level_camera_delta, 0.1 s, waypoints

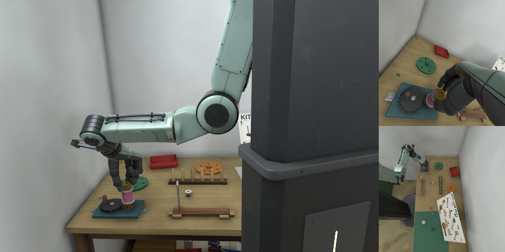R -239 450 848, -2 100 1, 41 0 91, 35, tips 20 29 148, 30 83 149, 8 83 150, -13 49 80. Base. Camera 1321, -1 29 96, 100 5 0

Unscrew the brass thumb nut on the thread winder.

R500500500498565498501t500500500i500501500m500501500r500500500 B500500500
